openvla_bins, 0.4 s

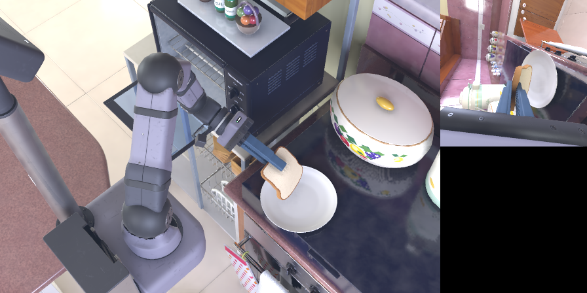R 148 49 1437, 79 61 0, -26 33 91, 10. Camera 1426, -5 -54 -84

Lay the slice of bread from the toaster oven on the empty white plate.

158 151 125 127 130 127 20
